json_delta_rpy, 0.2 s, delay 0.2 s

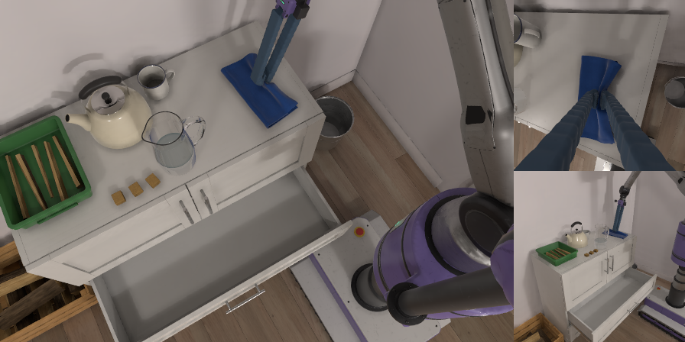R 753 120 903, -2 32 -95, 6 -94 -32, 6. Camera 94 528 2021, 32 -19 -93, -50 -87 1

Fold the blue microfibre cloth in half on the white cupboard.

{"arm": {"position": {"x": -0.6, "y": 1.3, "z": 1.0}, "rotation": {"roll": 0.4, "pitch": 0.0, "yaw": 0.0}, "grip": 0.02}}
